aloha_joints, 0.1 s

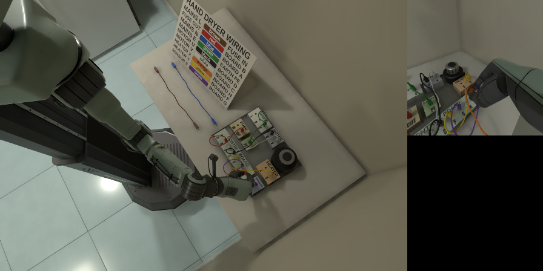R joints 47 0 118 33 -82 4, 505 -214 998, 30 43 -85, 83 -56 1, 0, tips 19 44 148, 22 68 151, 8 54 76, -14 51 67. Torso joints 750. Base. Camera 416 -348 2045, -5 28 -96, 99 -9 -8
[0.813, -0.007, 2.058, 0.582, -1.436, 0.075, 0.00, 0.019, 0.044, 0.148, 0.022, 0.068, 0.151, 0.008, 0.054, 0.076, -0.014, 0.051, 0.067, 0.750, 0.000, 0.000, 0.000]

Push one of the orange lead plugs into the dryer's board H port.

[0.785, -0.029, 1.987, 0.574, -1.351, 0.050, 0.00, 0.026, 0.076, 0.134, 0.029, 0.035, 0.135, 0.008, 0.055, 0.076, -0.013, 0.051, 0.067, 0.750, 0.000, 0.000, 0.000]
